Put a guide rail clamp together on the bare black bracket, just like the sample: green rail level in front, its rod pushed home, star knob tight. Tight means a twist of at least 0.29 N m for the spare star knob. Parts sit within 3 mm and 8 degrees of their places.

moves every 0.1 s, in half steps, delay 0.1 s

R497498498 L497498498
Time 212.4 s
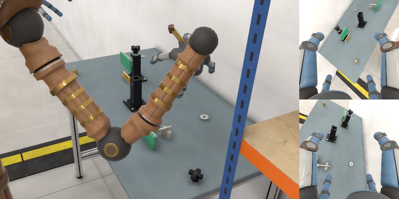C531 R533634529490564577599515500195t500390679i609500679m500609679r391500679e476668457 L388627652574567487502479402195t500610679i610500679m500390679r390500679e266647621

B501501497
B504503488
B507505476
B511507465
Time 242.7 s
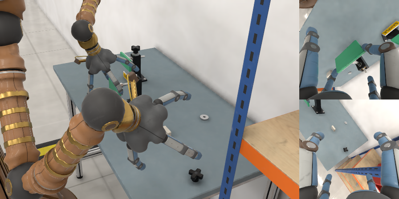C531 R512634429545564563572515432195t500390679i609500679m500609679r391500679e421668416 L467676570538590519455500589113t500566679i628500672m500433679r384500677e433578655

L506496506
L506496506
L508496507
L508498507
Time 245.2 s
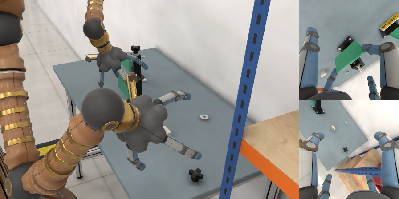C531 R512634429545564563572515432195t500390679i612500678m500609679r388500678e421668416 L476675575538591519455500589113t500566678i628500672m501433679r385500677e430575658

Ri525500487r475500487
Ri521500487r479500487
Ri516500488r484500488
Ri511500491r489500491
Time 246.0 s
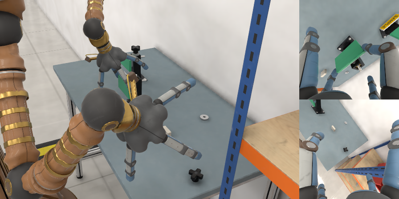C531 R512634429545564563572515432195t500390679i646500657m500609679r354500657e421668416 L476675575538591519455500589113t500566678i628500672m500433679r385500677e430576658

hold
hold
L497496501
hold
L497498501
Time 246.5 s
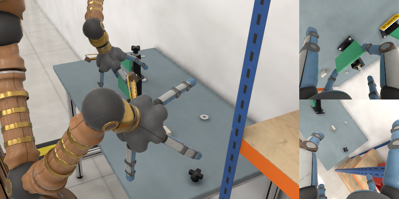C531 R512634429545564563572515432195t500390679i646500657m500609679r354500657e421668416 L476675575538590519455500589113t500566679i628500672m499433679r385500677e431576658

hold
hold
L497496501
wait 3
R505506524492502498500t500504500m500497500 L497498501t500481497i501500499m499529494
R514516547484506495500t500509500m500491500 Lt500494499i501500500m500509499
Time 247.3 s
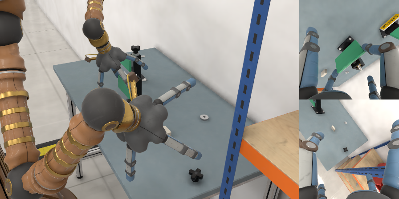C531 R513635430546565561572513432195t500391679i646500657m500609679r354500657e421669417 L476675575538590519455500589113t500566679i627500672m498433679r385500677e431576658

R522524570480508495500t500512500m500488500 Lt500501500i501500500m500499500
R528528583476510493500t500510500m500489500 L498494503t500501500m500499500
R531530590474510492500t500507500m500489500 L500474504t500501500m499499500
R531532590473510494500t500505500m500489500e513524542 L498452508t500502500m499498500
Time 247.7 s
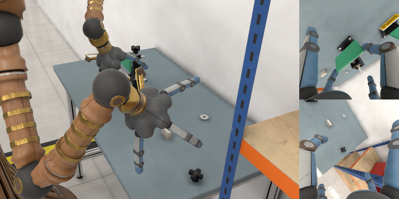C531 R521642449553573543566496425166t500406679i646500657m500592679r354500657e423675426 L476672576538590519455500589118t500569679i627500672m499431679r385500677e430574658

R531532590473508494500t500505500m500489500e515520538 L491438527503500499500t500506500i505500497m500494500r493500497
R530532591475508495500t500506500m500489500e520518541 L483432550t500511500i508500495m501489500r484500491
R530532591477508496500t500507500m500489500e526514543 L476438569501500498500t500510500i513500490m501490500r483500491
R532532592479508497500t500508500m500489500e531510539 L474450585502500497500i511500492m501494500r484500490
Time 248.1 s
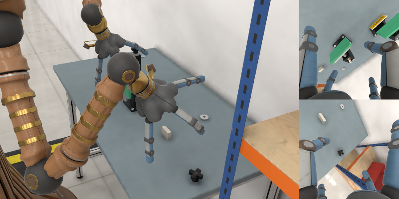C531 R528650466557577528562481424147t500413679i646500657m500580679r354500657e427679435 L474659585539590520455499589137t500579679i633500668m499422679r371500670e421563667

R532532592479506500500t500508500m500489500e538502531 L475462592504500498500i509500493r486500490
R533532591480506502500t500508500m500489500e544496528 L475468592504498498500i508500493r488500491
R534534589482504503500t500508500m500488500e551490524 L475472592504498498500i506500495
R534534589484504504500t500508500m500488500e556484523 L473476595504500498500i504500496r496500496
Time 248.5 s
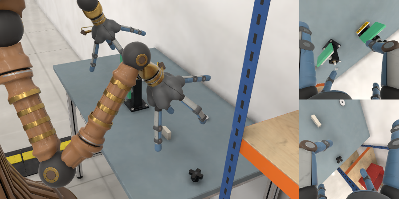C531 R536657486557581513559471425123t500423679i646500657m500566679r354500657e437678441 L469652606541588523455498589141t500581679i642500661m500420679r355500659e403556681

R534534589486504508500t500508500m500488500e564478525 L472480597504500498500i505500496
R534534589488504509500t500510500m500487500e571474529 L472480597504498498500
R534536589489502512500t500511500m500487500e573472533 L473482595504498498500i503500497e399506551
R535536587491500516500t500512500m500487495e574466540 L473484595504500498500i501500499e393530554
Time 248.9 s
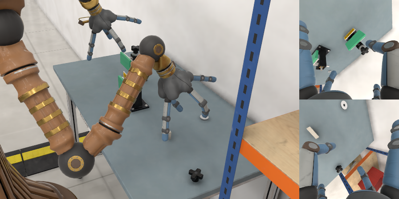C531 R544666505550586503559468426096t500435679i646500657m500551679r354500657e452673447 L463647627543587525454497589141t500581679i646500658m500420679r355500658e380552693

R535534587494500518500t500512499m500487489e573464546 L474486598504500498500
R535534587494502518500t500513499m500489487e571464553 L474486598505498496500
R536536585496500519500t500512498m500495493e568462558 L473486595505498496500
R537538584499500522500t500511495m500496494e564460562 L474488589
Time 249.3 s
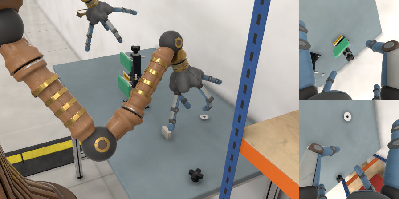C531 R552674524537593498563473427065t500451678i646500657m500536667r354500657e468665459 L458645649544585527454495589141t500581679i646500657m500420679r354500657e356553700

R535538583502500524500t500510491e561458567 L477490579502498497500
R535540583502500524500t500510489e557456570 L481492565
R535542580501500526500t500505494 L485492549504500498500
R535542576504498525500t500504495 L490494533
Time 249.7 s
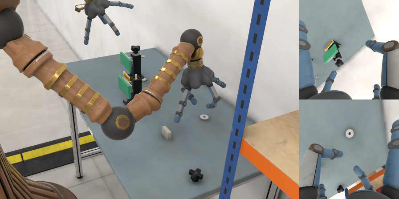C531 R559684543518598497567486427050t500464667i646500657m500534663r354500657e480655475 L454643664546584529454495589141t500581679i646500657m500420679r354500657e340552701

R530540564506498522500t500502497 L493496517
R522536550505500519500t500502500i499500501m500498499r501500501 L496498502
R516532532504500514500i495500504m500494497r504500504
R509526517504500509500t500500499i499500500m500501500r501500500
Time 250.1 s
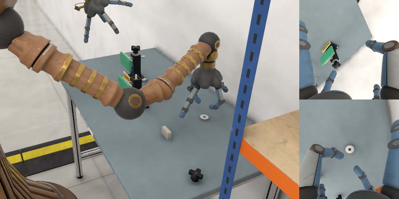C531 R564693555502600498568497427046t500466666i645500659m500532662r355500658e487647488 L453643667546584529454494589141t500581679i646500657m500420679r354500657e338552701

R503514506t500500498i501500499m500502501r499500499
R499502497502500501500t500500498
Rt500500499
R499498497t500500499
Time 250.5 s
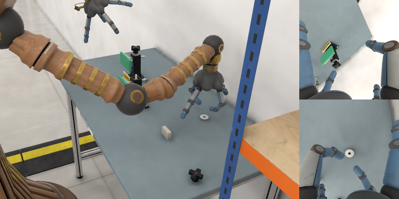C531 R565695556500600500568500427047t500466664i646500657m500533663r354500657e487646489 L453643667546584529454494588141t500581679i646500657m500420679r354500657e338552701

hold
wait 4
R498498496 L500498496
hold
R498498496
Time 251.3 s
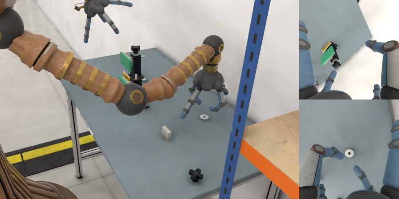C531 R565695556500600500568500427047t500466663i646500657m500534663r354500657e487647489 L454643666546584529454494588141t500581679i646500657m500420679r354500657e338552701

hold
hold
R499514497
R501530498
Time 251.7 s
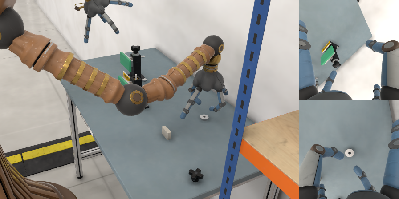C531 R565696556500600500568500427047t500466663i646500657m500534663r354500657e487647489 L454643666546584529454494588141t500581679i646500657m500420679r354500657e338552701

R500540500
R500540500e496504502
R498538499
R499534497
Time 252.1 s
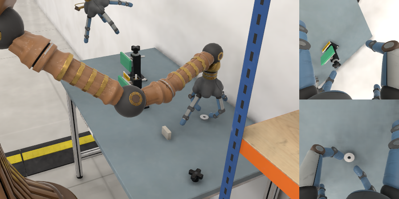C531 R565705556500600500568500427047t500466663i646500657m500534663r354500657e485649490 L454643666546584529454494588141t500581679i646500657m500420679r354500657e338552701

R498526499
R497518498
R498510496
R499502497
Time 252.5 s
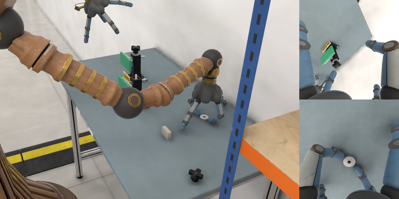C531 R565710556500600500568500427047t500466663i646500658m500533663r354500657e484651490 L454643666546584529454494588141t500581679i646500657m500420679r354500657e338552701

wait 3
Rt500505500m500495500
hold
Rm500495500
Rt500501500m500495500
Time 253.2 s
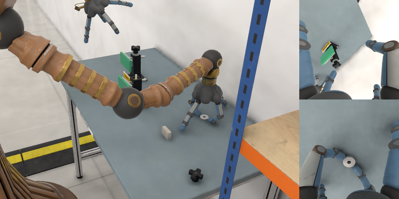C531 R565710556500600500568500427038t500471663i646500658m500529663r354500657e484650490 L454643666546584529454494588141t500581679i646500657m500420679r354500657e338552701

Rt500506500m500495500
Rm500495500
Rt500500499m500498499
Rt500501497i497500502m500495496r503500503
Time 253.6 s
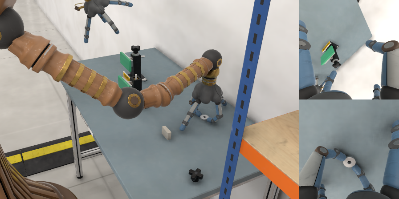C531 R565709556500600500568500427034t500473664i646500658m500527664r354500657e484650490 L454643666546584529454494588141t500581679i646500657m500420679r354500657e338552701

Rt500503496i493500506m500492494r507500506
R498500499t500505497i492500506m500492495r507500506
Ri492500506r508500506
R498500499i492500506r508500506
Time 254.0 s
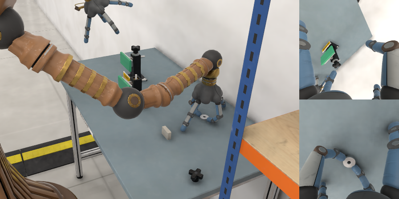C531 R565710556500600500568500427033t500473662i638500663m500525662r361500663e484651490 L454643666546584529454494588141t500581679i646500657m500420679r354500657e338552701

Ri492500505r508500506
Ri492500505r508500506
Ri492500505 L499498497
Ri492500505r508500506
hold
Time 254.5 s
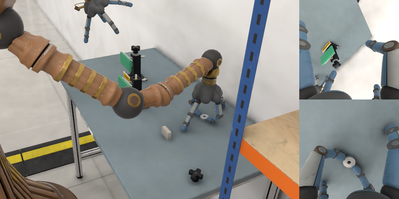C531 R565709556500600500568500427033t500472662i635500666m500525662r364500666e484650490 L454643666546584529454494588141t500581679i646500657m500420679r354500657e338552701

hold
hold
R498502496t500505497i492500505
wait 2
R498478499t500506497i492500505m500492496r505500503
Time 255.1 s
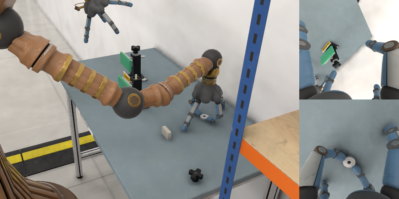C531 R565709556500600500568500427033t500473662i633500667m500525662r366500667e484650490 L454643666546584529454494588141t500581679i646500657m500420679r354500657e338552701

R496452500500498500500t500510494i493500505m500486492r504500503
R487428502500488500500t500511493i494500504m500484490
R474414506502480501500t500511493i493500504m500483490r498500499
R457412510502476501500i492500504e512484491
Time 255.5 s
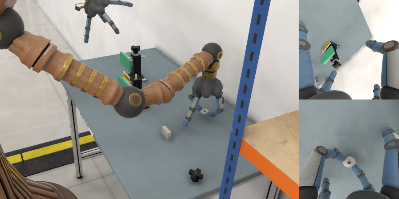C531 R563698557500600500573500431031t500474662i625500672m500525662r371500671e486648488 L454643666546584529454494588141t500581679i646500657m500420679r354500657e338552701

R445418515500476500500i492500504e514478483
R435426520499476502500m500483489e522464474
R427432523499474502500e529450466
R421442526499474502500e530444464
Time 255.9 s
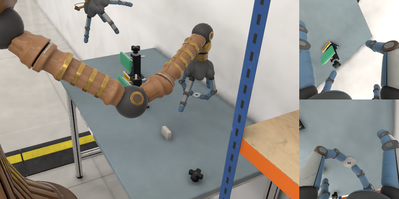C531 R551680561501600500584499446031t500474662i617500676m500525662r371500671e490642481 L454643666546584529454494588141t500581679i646500657m500420679r354500657e338552701

R416446526500474504500e531438467
R414450525500474504500e532432472
R413454526500476504500e532424477
R411458530501476505500e531418483
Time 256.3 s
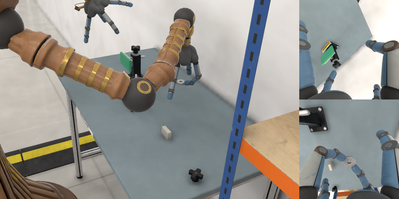C531 R533669567502600500593498464031t500474662i616500677m500525662r371500671e496628474 L454643666546584529454494588141t500581679i646500657m500420679r354500657e338552701

R410460529502474504500e529414486
R408464528501474503500e528404495
R407468529500474504500e527398506
R407472529501476505500e519418515
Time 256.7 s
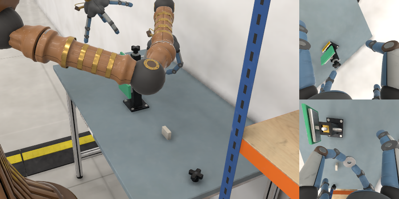C531 R513661574502600500598498482031t500474662i616500677m500525662r371500671e502607472 L454643666546584529454494588141t500581679i646500657m500420679r354500657e338552701

R411476527501476505500e510458527
R422486524501478503500e504492533
R432496521501482503500e503502532
R453506514501488503500
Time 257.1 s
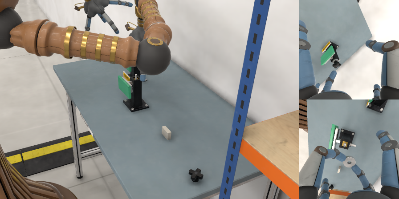C531 R495657580501600500600499500031t500474662i616500677m500525662r371500671e504601478 L454643666546584529454494588141t500581679i646500657m500420679r354500657e338552701

R471514506501490503500
R486510501
hold
hold
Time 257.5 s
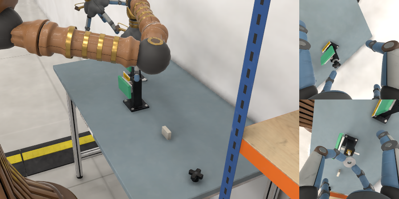C531 R489659582500600500600500506031t500474662i616500677m500525662r371500671e504603479 L454643666546584529454494588141t500581679i646500657m500420679r354500657e338552701

R499500497
hold
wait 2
R499504497
R498512496501500498500
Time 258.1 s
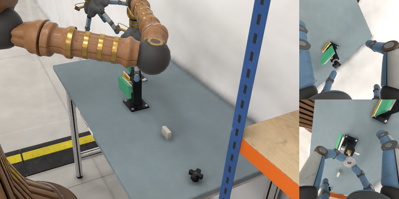C531 R489660582499600500600501505031t500474662i616500677m500525662r371500671e503603479 L454643666546584529454494588141t500581679i646500657m500420679r354500657e338552701

R498514496
R498516496
R499528497
R499538497
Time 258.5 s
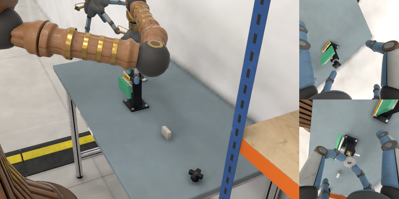C531 R489665582500600500600500505031t500474662i616500677m500525662r371500671e503606479 L454643666546584529454494588141t500581679i646500657m500420679r354500657e338552701

R498530499
R498518499
R499508497
R498506496
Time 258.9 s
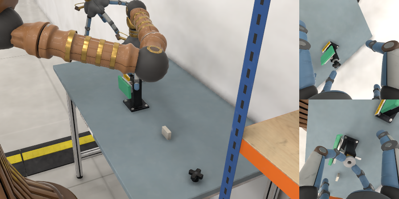C531 R489670582500600500600500506031t500474662i616500677m500525662r371500671e502609479 L454643666546584529454494588141t500581679i646500657m500420679r354500657e338552701

R498510496
R498516496e499502506
R499518497
R498514499
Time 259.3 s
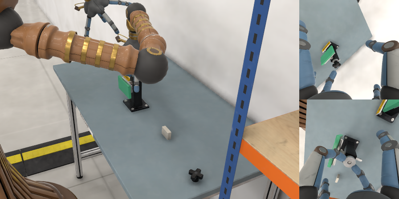C531 R489673582500600500600500505031t500474662i616500677m500525662r371500671e502610478 L454643666546584529454494588141t500581679i646500657m500420679r354500657e338552701

R498508499
hold
hold
Rt500508495m500487492
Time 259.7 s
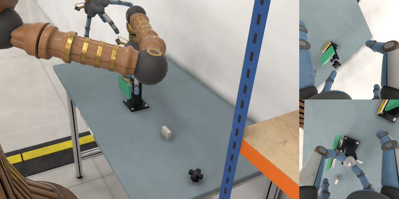C531 R489675582500600500600500505032t500473662i616500677m500525662r371500671e502611478 L454643666546584529454494588141t500581679i646500657m500420679r354500657e338552701

Rt500503499m500495498
Rt500499500m500501500
Rt500499500
Rt500498499m500501499
Rt500498499m500502499
Rt500495501i505500497m500507500r497500498
Rt500495502i516500491m500508500r491500494
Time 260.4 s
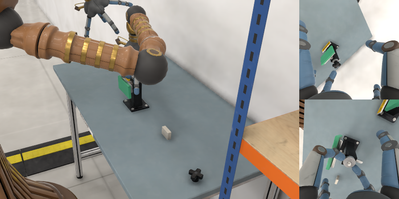C531 R489675582500600500600500505040t500469662i617500676m500529662r370500671e502611478 L454643666546584529454494588141t500581679i646500657m500420679r354500657e338552701

Rt500497500i517500490m500505500r492500494
Ri520500487m500502500
R500494496i515500489r495500496
R501474494499498497500i511500492r495500496
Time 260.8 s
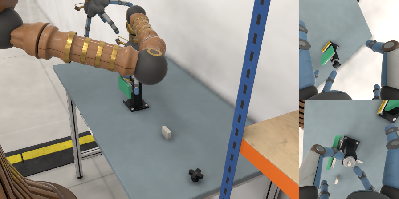C531 R489674582500600500600500506048t500467662i640500662m500534662r365500667e502611478 L454643666546584529454494588141t500581679i646500657m500420679r354500657e338552701

R503454488500496496500t500500501
R510450467504486489500i503500498r495500496
R521456443504478481500r495500496e500464440
R528466428503474479500r495500496e496462424
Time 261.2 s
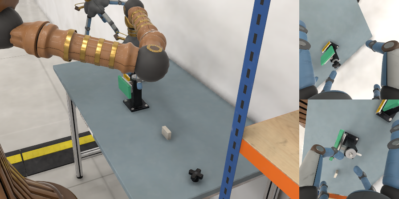C531 R493664573511599503598489518048t500466663i646500657m500534662r359500662e502604471 L454643667546584529454495589141t500581679i646500657m500420679r354500657e338552701

R531476423501472478500r495500495e489472415
R533484419501472478500r496500496e481478413
R534486418499472478500r496500496e477474408
R532490417498472480500r497500497e470474404
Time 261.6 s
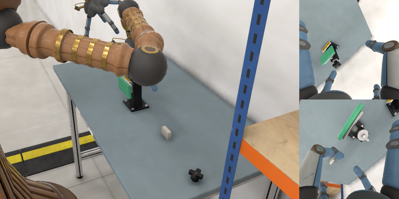C531 R500660558525597508590474536048t500467663i646500658m500534662r359500662e498598450 L454643666546584529454494589141t500581679i646500657m500420679r354500657e338552701

R533492415496472479500e464474403
R535494412495472481500e455478405
R536494410492472482500r497500497e449476399
R539496407491470483500r497500497e441472402
